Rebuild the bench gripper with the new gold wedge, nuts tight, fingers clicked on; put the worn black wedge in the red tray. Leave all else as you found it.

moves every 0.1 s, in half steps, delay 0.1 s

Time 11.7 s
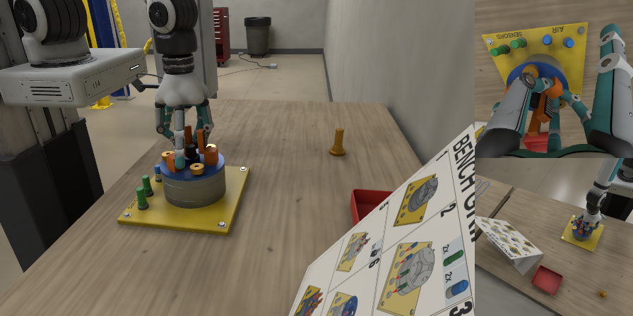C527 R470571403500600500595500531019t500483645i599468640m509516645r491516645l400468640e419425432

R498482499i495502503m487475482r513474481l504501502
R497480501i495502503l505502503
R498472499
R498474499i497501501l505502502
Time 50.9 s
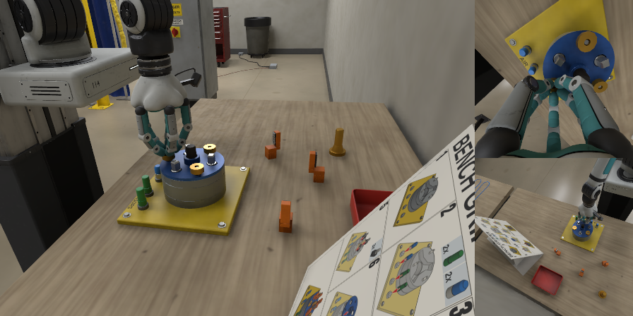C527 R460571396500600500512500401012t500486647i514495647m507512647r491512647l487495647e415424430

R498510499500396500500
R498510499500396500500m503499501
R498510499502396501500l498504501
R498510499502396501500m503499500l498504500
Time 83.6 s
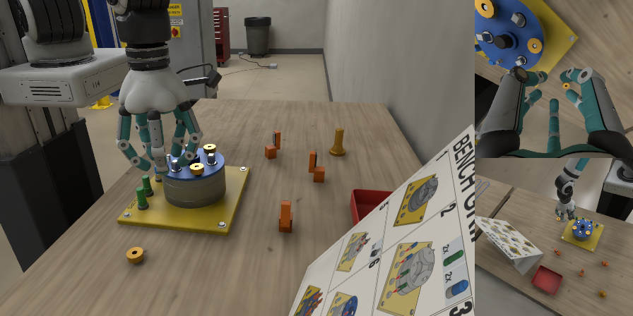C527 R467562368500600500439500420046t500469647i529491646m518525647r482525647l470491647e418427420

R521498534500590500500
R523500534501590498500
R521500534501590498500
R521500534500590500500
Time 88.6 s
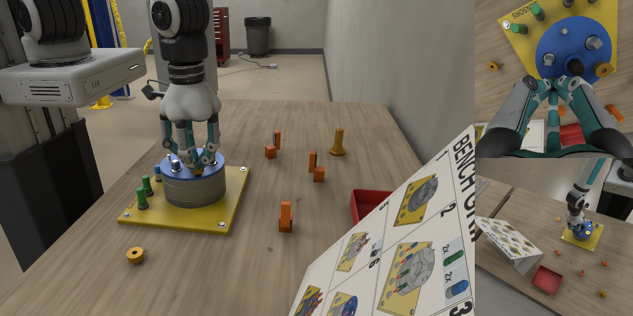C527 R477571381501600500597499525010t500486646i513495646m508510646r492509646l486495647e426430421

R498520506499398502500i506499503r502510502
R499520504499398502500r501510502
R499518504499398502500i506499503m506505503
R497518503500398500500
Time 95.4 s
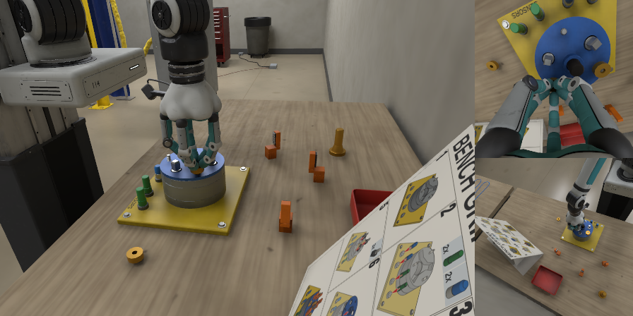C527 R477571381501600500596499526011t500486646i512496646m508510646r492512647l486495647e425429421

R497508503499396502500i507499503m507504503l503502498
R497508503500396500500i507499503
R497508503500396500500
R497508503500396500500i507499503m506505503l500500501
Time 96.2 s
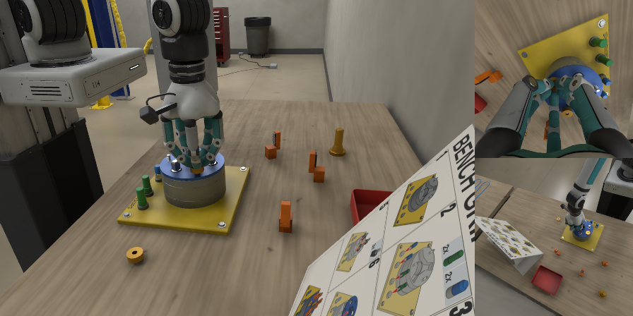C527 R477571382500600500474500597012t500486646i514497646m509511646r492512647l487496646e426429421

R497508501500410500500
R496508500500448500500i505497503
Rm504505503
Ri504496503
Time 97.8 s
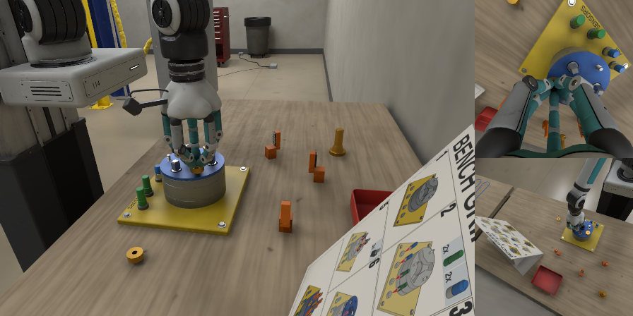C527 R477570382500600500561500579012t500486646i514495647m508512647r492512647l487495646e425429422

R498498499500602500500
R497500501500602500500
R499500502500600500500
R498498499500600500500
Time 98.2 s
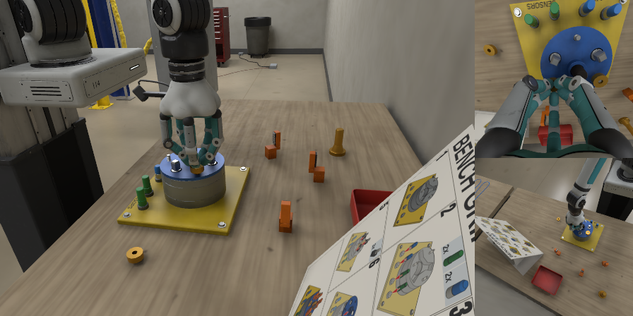C527 R477570382500600500597500523012t500486646i514495646m508512647r492512647l487495646e425429422

R498498499501600498500
R498498499501600498500
R498498499500602500500
R498500499500602500500
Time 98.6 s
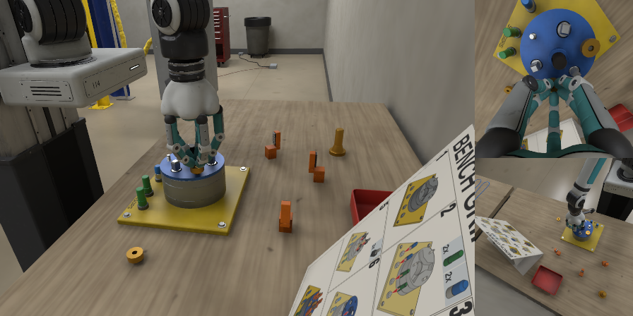C527 R477570382500600500580500440012t500486646i514495646m508512647r492512647l487495646e425429422

R497500501500600500500
R497498501500600500500
R497498501500600500500
R498498499501602498500
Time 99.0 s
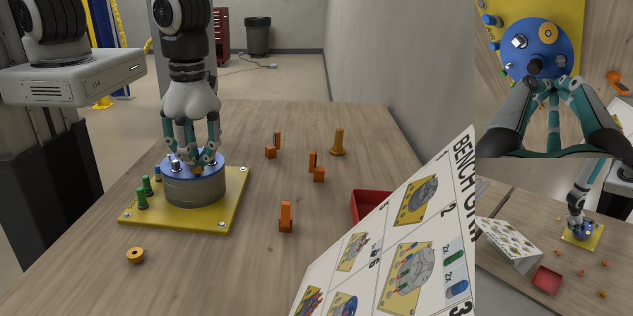C527 R477570382500600500515500401012t500486646i514495646m508512647r492512647l487495646e425429422

R498498499501602498500
R498500499500600500500
R497500501500600500500
R497498501500600500500
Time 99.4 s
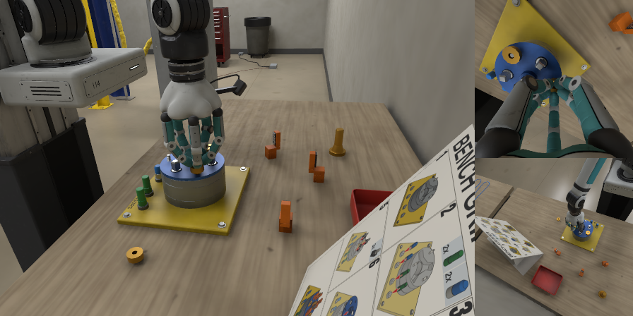C527 R477570382500600500449500414012t500486646i514495646m508512647r492512647l487495646e425429421

R498498499500600500500
R498498499500602500500
R498498499500602500500
R497498501500600500500
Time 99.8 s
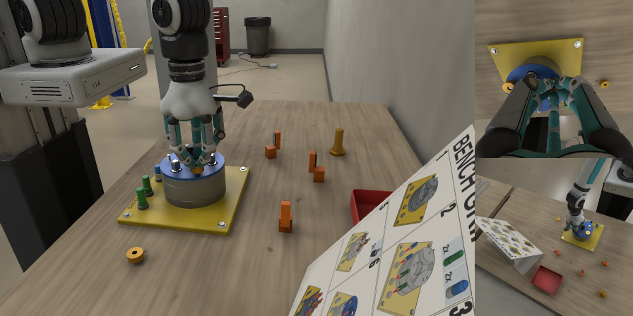C527 R477570382500600500403500475012t500486646i514495646m508512647r492512647l487495646e425429421

R497500501500600500500
R498502499500584500500
R498508499500544500500
R498510499500496500500
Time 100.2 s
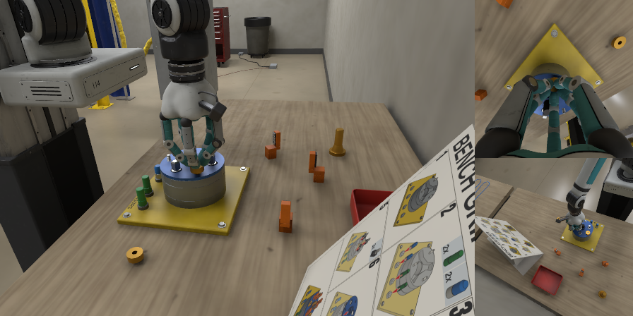C527 R477571382500600500409500542012t500486646i513495646m508512646r492512647l487495646e425429421

R499508502500446500500
R499508502500410500500i500501501
R499508502500398500500
R499508502500396500500m502499501
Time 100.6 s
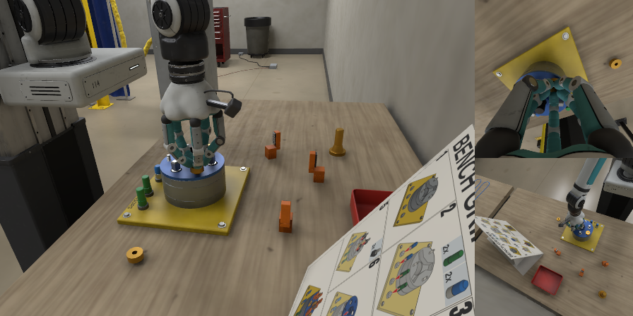C527 R477571381500600499401500487012t500486646i513496646m507512646r491512647l486495647e426429421

R499508502502396501500i501499501
R499508502502396501500m503499501
R497508501502396501500m503498501r501499499
R499508502502396501500i502499502m504498502l501501500
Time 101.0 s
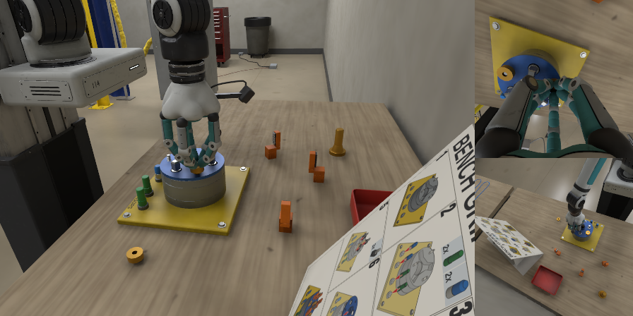C527 R477571381500600499432499427012t500486646i512496646m506512646r491512647l486495647e426429421

R499508502502396501500
R499508502502396501500i503499502m505499502l502501500
R499508504502398501500l502501499
R499508504502398501500i504499502m506499502l503501499
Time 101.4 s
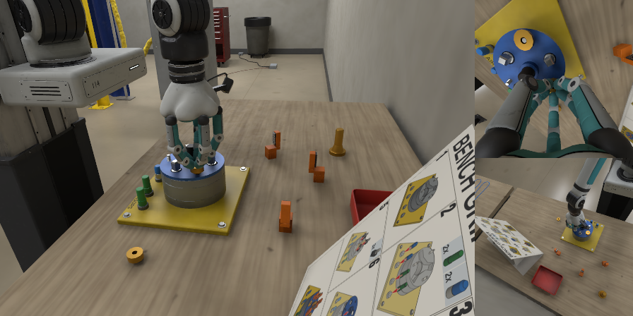C527 R477571381500600499503499400011t500486646i511496646m506511646r491512647l485495648e425429421

R499508502502396501500m507499502
R499508502500396500500i505500502
R499508504500396500500i505500502m508500502l503502498
R499508504502396501500
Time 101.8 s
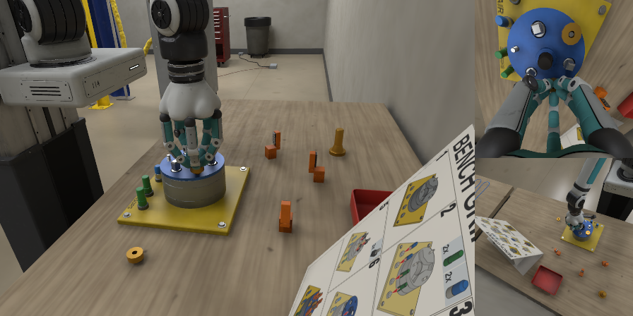C527 R477570381501600499572499431011t500486646i512495646m507510646r492512646l486495648e425429421

R499508502501396503500i505500502
R499508504499396502500m507502501
R499508504500396500500i505500502m507502502l503503498
R499508504500396500500m507503502
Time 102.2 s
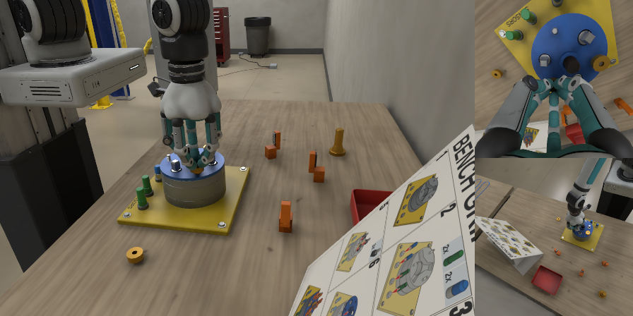C527 R477571381500600500599500511011t500486646i512495646m509510646r492511646l486495647e425429421

R499508504500398500500l504503497
R497508503500398500500
R497508501500396500500i505500503m502503502l504503497
R499506502500396500500m496500499
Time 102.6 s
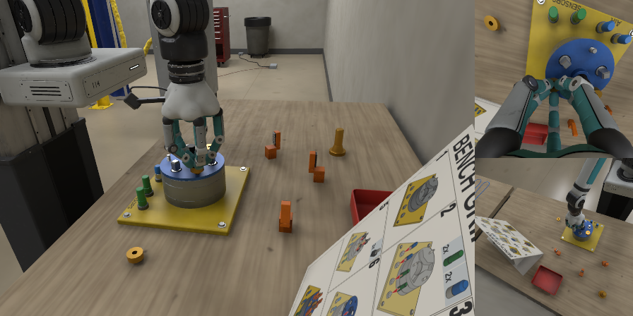C527 R477571382501600500570500571015t500486646i513497646m514512648r492512646l486495647e425429421

R499506502500396500500i505498504m495499499
R497508501500396500500m496498499l504503498
R497508501500396500500i505497503
R500508500500396500500i505496504m498499499l499500501
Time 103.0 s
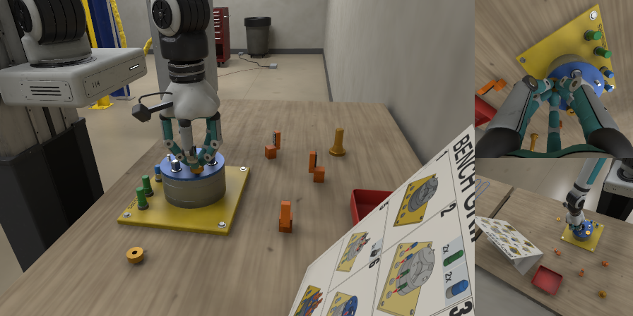C527 R476570382500600500500500600013t500486646i513498646m510512647r492512646l489497645e425429421

R500508500501396498500i505495504m499499499l498499502
R500508500501416498500i505494504l497498502
R500508500500456500500
Ri505493504
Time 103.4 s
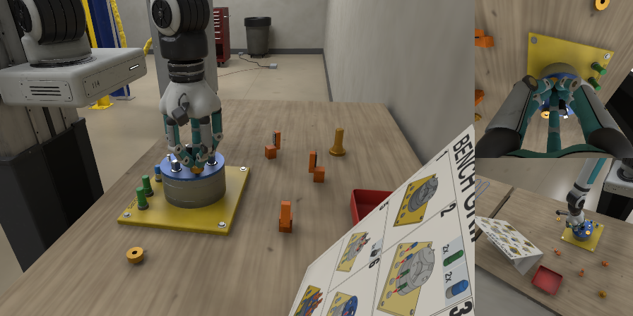C527 R476570382500600500439500579012t500486646i513499646m508512647r492512646l488497646e425429421

Ri505492504
hold
Rl498499501
Ri505491503
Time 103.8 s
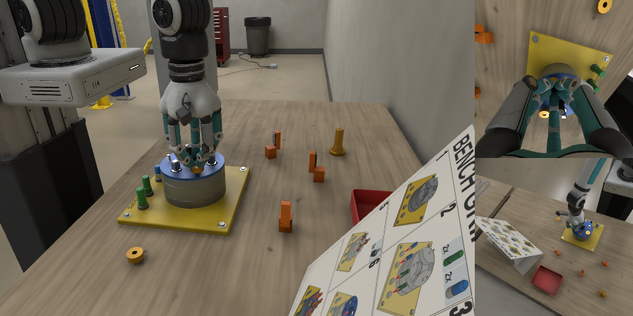C527 R476570382499600499438500578012t500486646i513498647m508512647r492512646l488496646e425429421

R500506500
R500498500i505490503
R503494499501518498500l498498501
R501496498501558498500i503496502l499499500
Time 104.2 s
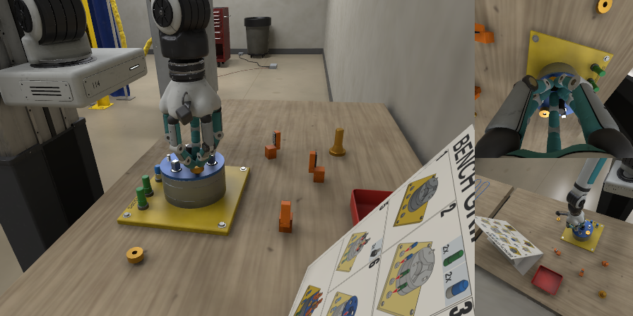C527 R477570382500600500442500582012t500486646i517489649m509512647r492512646l486495647e425429422

R498498499500590500500i498504499l501500500
R497498501500600500500i496507497
R497498501500600500500l501501500
R498500499500600500500
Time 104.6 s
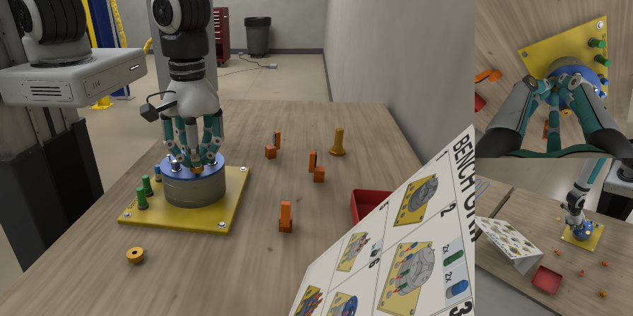C527 R477570382500600500502500600012t500486646i515494648m509512647r492512646l487495647e425429422

R498500499500600500500
R498498499500600500500
R497498501500602500500
R497498501500602500500
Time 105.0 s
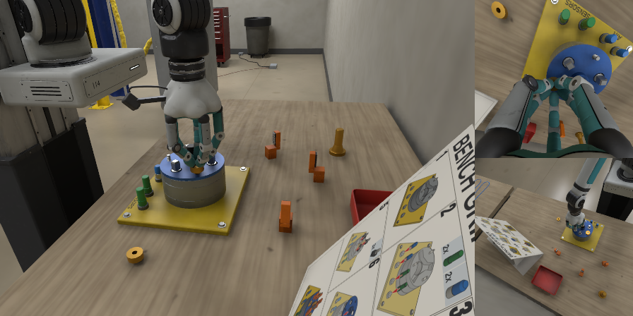C527 R477570382500600500578500563012t500486646i514495646m509512647r492512646l487496647e425429422

R498500499500600500500
R498500499500600500500
R498498499500600500500
R497498501500600500500
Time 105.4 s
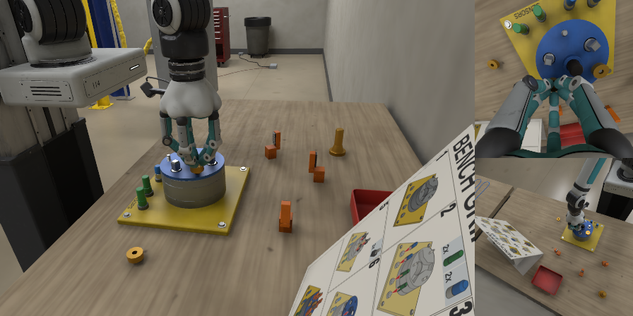C527 R477570382500600500600500500012t500486646i514495646m509512647r492512646l487496647e425429421

R497498501500602500500
R498500499500602500500
R498500499500600500500
R498498499500600500500
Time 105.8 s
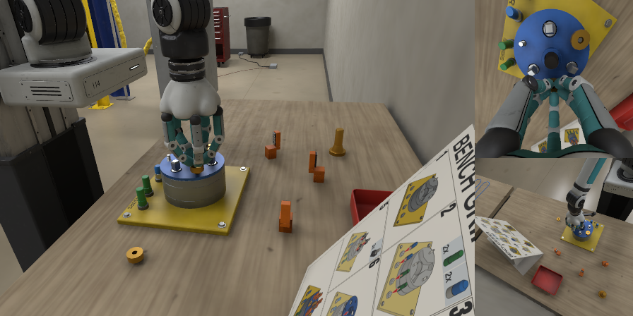C527 R477570382500600500564500423012t500486646i514495646m509512647r492512646l487496647e425429421

R498498499498600499500
R497498501498602499500
R497498501501602498500
R498498499501600498500
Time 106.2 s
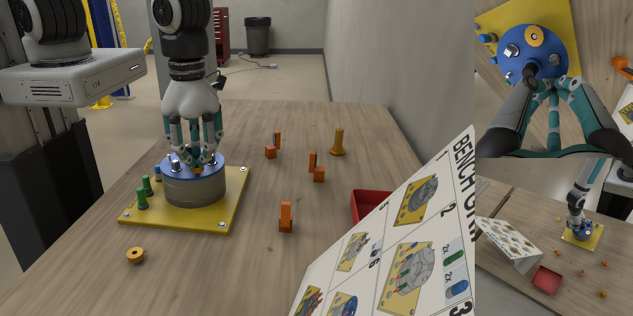C527 R477570382500600500491500400012t500486646i514495646m509512647r492512646l487496647e425429422

R498500499500600500500
R497500501500600500500
R497498501500600500500
R497498501500602500500
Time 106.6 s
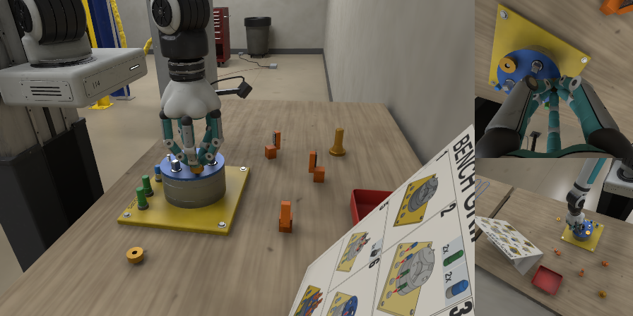C527 R477570382500600500424500435012t500486646i514495646m509512647r492512646l487496647e425429422

R498498499500602500500
R498500499500600500500
R498500499500600500500
R499498502500600500500
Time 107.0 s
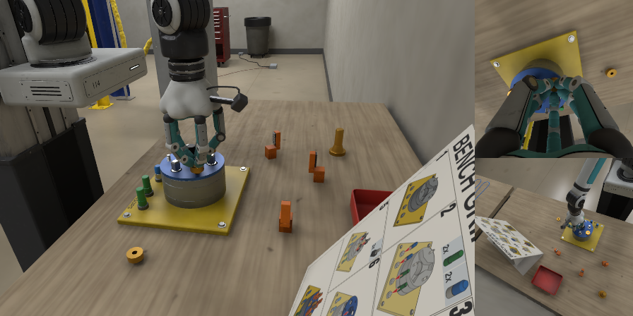C527 R477570382500600500400500498012t500486646i514495646m509512647r492512646l487496647e425429421

R497502501500578500500
R498508499500536500500
R498510499500486500500
R499508502500436500500
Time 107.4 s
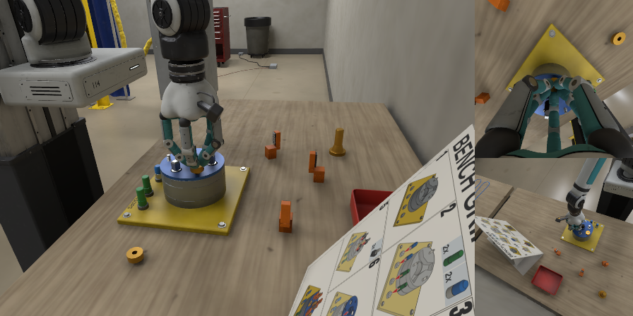C527 R477570382500600500407500536012t500486646i513496646m508512646r492511646l487496647e425429421

R499508502500406500500i500500501
R500508500501398498500
R500506500501396498500
R499508502500396500500m502499501r501499500
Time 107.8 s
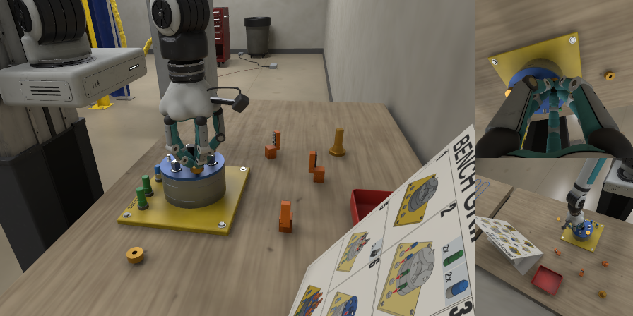C527 R477570381500600500404500474012t500486646i512497646m507512646r491512647l486496647e425429421

R499508502502396501500i501499501r501499500
R499506502502396501500i502498502m503499502l501500499
R499508502502396501500m503498502
R499508502500396500500m504499502
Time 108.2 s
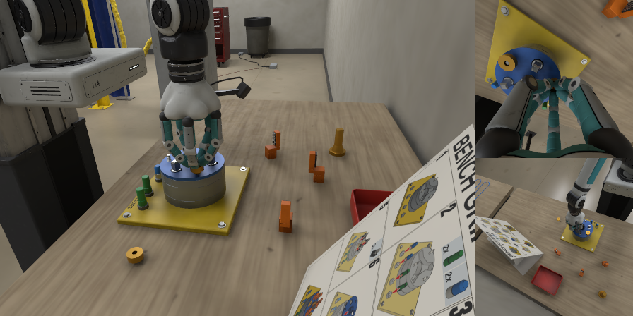C527 R477570381500600500459500409012t500486646i512496646m506511646r491512647l486496647e425429421

R499508502500396500500i503498502l502500499
R499508504502396501500m505499502
R499508504502396501500i504498502m506500502
R499508504501396503500l503501498
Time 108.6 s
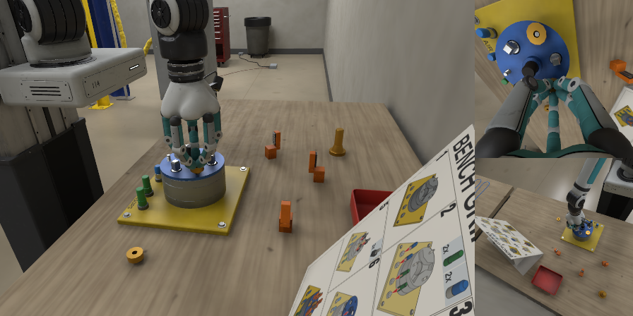C527 R477570381501600499526499403011t500486646i511496646m506511646r491512647l485495647e425429421

R499508504501396503500i505499502m507500501l503501498
R499508504502396501500m507500502
R499508504500398500500i506499502m508501502
R499506504499398502500i506499503l504502498
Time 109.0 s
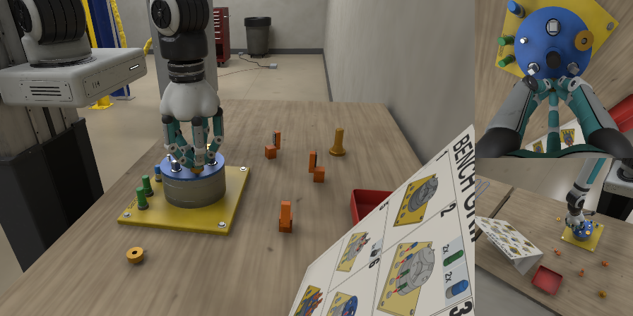C527 R477570381501600500591499458011t500486646i512496646m507510646r492511647l486494647e425429421

R499506504499396502500i506499503
R497506503502396501500
R497506503502396501500i506499503m506503503l504503498
R497506503500396500500m506503503
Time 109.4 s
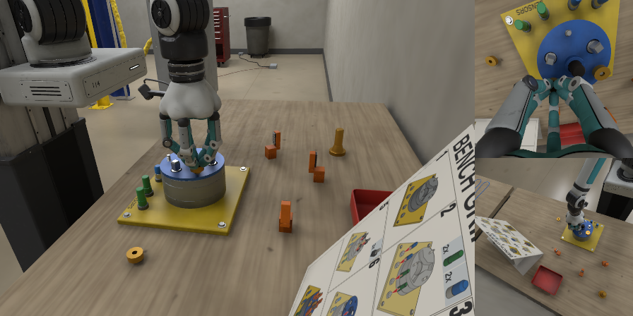C527 R477570381501600500597499524011t500486646i512496646m508510646r492511647l486494647e425429421

R497506503500396500500i506499503m506504503
R497508503499396502500l504503498
R497508503499396502500i506499503
R497508503500396500500m505504503
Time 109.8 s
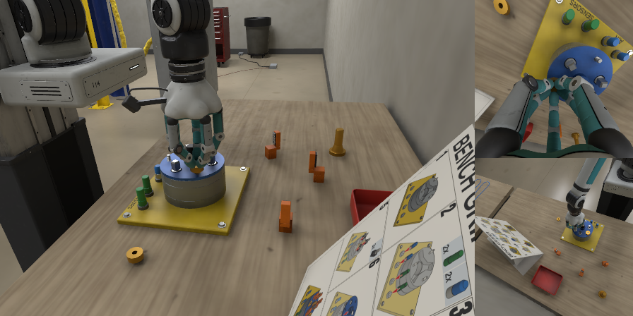C527 R477570381500600500543500590011t500486646i514496646m509510646r492511647l487495646e425429421

R497508503500396500500m505505503
R497508501500396500500i505498503m504505503l500501500
R497508501500396500500l498499501
R496508500500398500500m504505503
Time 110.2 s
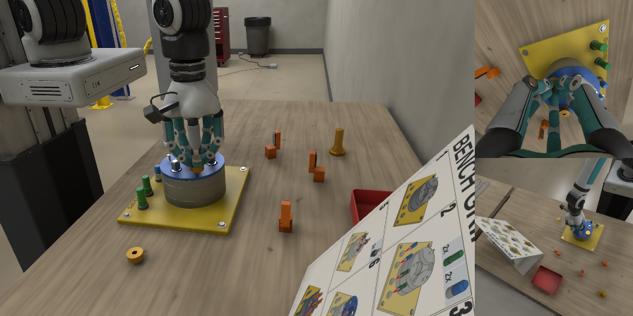C527 R477570382500600500467500594012t500486646i514497646m509510646r492511647l489497646e425429421

R497508501501424498500i504497503l498499501
R497508501501464498500m504505504
Ri503496503m503505503
hold
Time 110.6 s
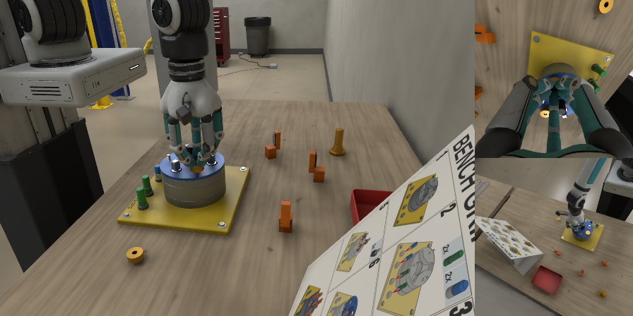C527 R477570382500600500437501578012t500486646i514497647m509511647r492511647l487496646e425429421

Ri503495503m503506503
R497504501
R497498501
R498496499500526500500m500501500
R498496499500568500500i503496502m497497498
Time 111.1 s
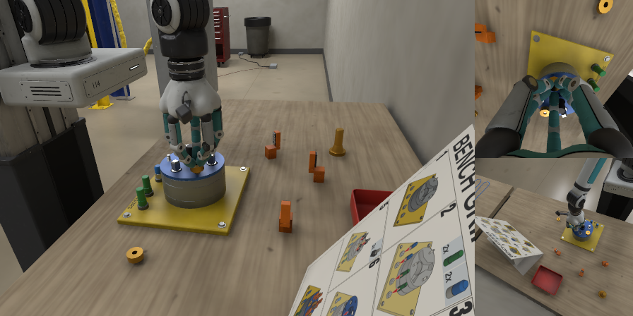C527 R477570382500600500440500580015t500486646i514494648m512516649r492511647l487496646e425429422

R498498499500592500500i501499500m497496497
R498498499500600500500i498502498
R498500499500600500500i497503497
R497500501500600500500i498503498
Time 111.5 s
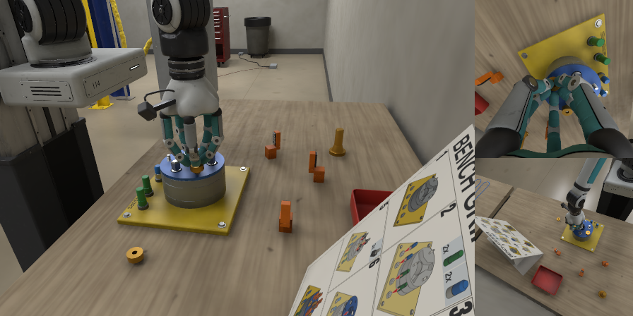C527 R477569382500600500515500599012t500486646i514494648m509512646r492511647l487496646e425429422

R497498501501602498500
R500498500501602498500
R498498499500600500500
R497500501500600500500
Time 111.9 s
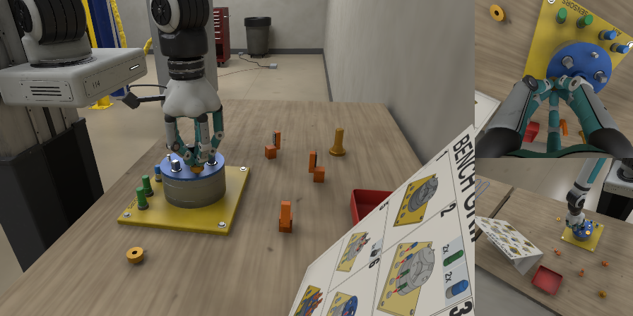C527 R477569382500600500580500560012t500486646i514496647m509512646r492511647l487496646e425429422

R497500501500600500500
R498498499502600501500
R498498499500602500500
R498500499500602500500
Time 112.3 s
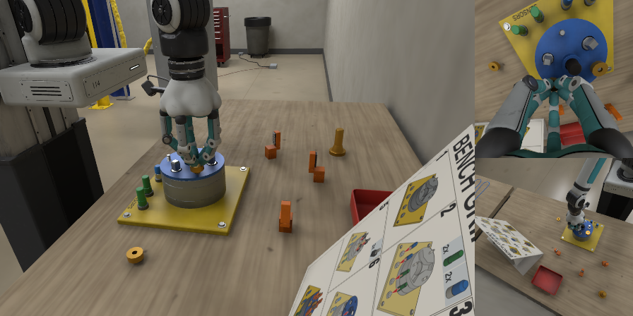C527 R477569382500600500599500486012t500486646i514496647m509512646r492511647l487496646e425429422

R497498501500600500500
R498498499500600500500
R498498499500600500500
R498500499500602500500
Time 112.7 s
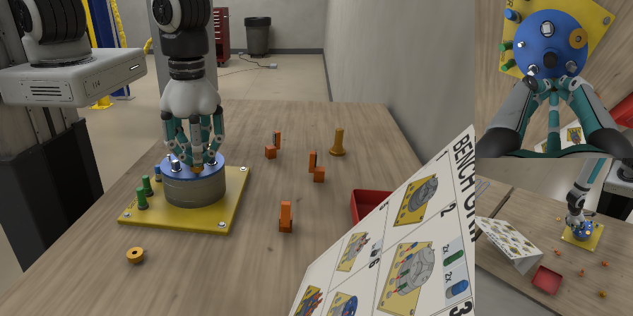C527 R477569382500600500561500421012t500486646i514496647m509512646r492511647l487496646e425429422

R498500499500602500500
R497498501501600498500
R497498501499600497500
R498498499500600500500
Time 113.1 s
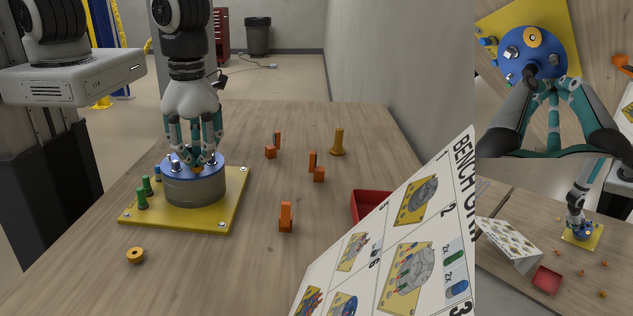C527 R477569382500600500487500401012t500486646i514496647m509512646r492511647l487496646e424429422

R497498501500600500500
R498500499500602500500
R498500499500602500500
R497498501500600500500
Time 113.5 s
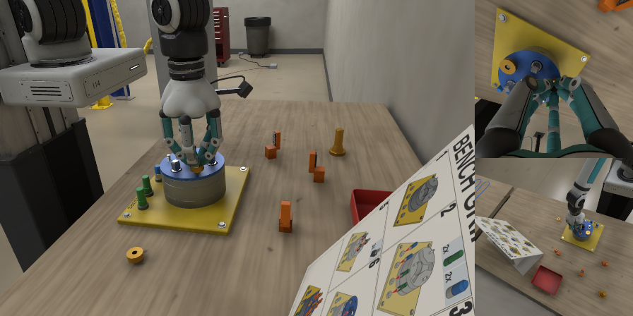C527 R477569382500600500427500431012t500486646i514496647m509512646r492511647l487496646e425429422

R497498501500600500500
R497498501500600500500
R498498499500600500500
R500498500500600500500
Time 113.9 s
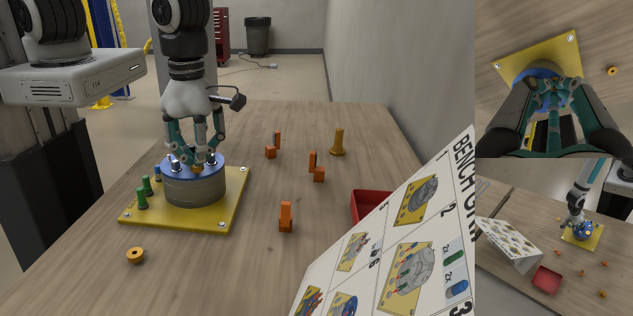C527 R477569382500600500401500511012t500486646i514496647m509512646r492511647l487496646e425429422

R498504499500570500500
R497510501
R497510501500474500500
R497508501500426500500
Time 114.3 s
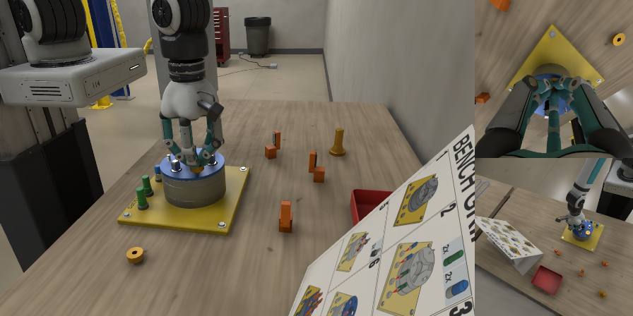C527 R477570382500600500406500533012t500486646i513496646m508512646r492511647l487496647e425429421

R499508502500402500500
R499506502500394500500m501499501
R499506502502392501500
R499508502502394501500
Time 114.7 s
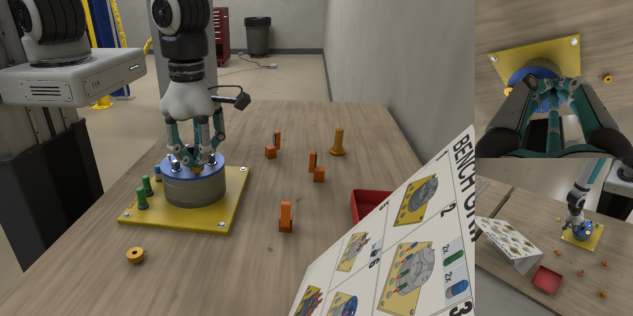C527 R477570382500600499405500467012t500486646i513496646m507512646r491512647l486496647e425429421

R499508502502394501500i501499501
R499508502502394501500r501500499
R499508502502394501500i501499502m503499502
R499508502503392499500r502499499
